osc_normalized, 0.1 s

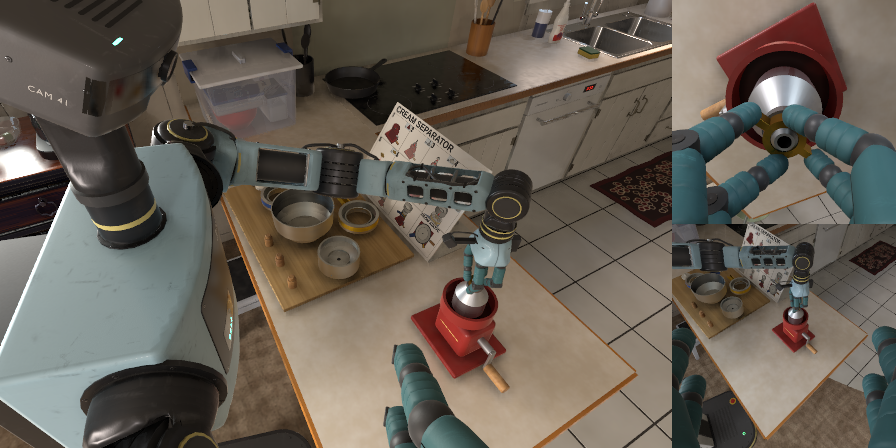R 309 -298 660, 40 75 -53, 89 -45 4, 112, tips 19 -66 131, 19 66 131, -19 66 131, -19 -66 131. L 588 97 216, 0 0 -100, 24 97 0, 13, tips 19 7 128, 19 -23 133, -19 -4 128, -19 23 132. Base. Camera 199 -347 864, 15 71 -69, 98 -21 0

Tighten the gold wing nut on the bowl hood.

[0.000, 0.000, 0.000, 0.000, 0.000, 0.000, -1.00, 0.000, 0.000, 0.000, 0.000, 0.000, 0.000, 0.000, 0.000, 0.000, 0.000, 0.000, 0.000, -0.002, 0.001, -0.002, 0.000, 0.000, -0.126, 1.00, 0.000, 0.000, 0.000, 0.000, 0.000, 0.000, 0.000, 0.000, 0.000, 0.000, 0.000, 0.000, 0.000, 0.000, 0.000]
